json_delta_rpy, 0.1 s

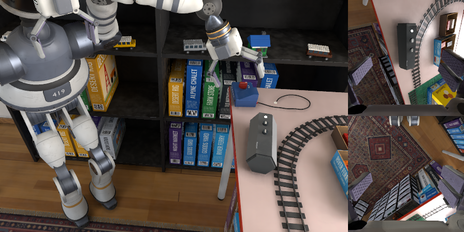R 281 15 349, 0 0 -100, 0 100 0, 120. L 526 397 221, 39 27 -88, 72 50 48, 120. Camera 930 -184 675, -58 48 -66, 63 77 0

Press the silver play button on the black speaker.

{"left": {"position": {"x": -5.8, "y": 0.2, "z": 2.2}}}
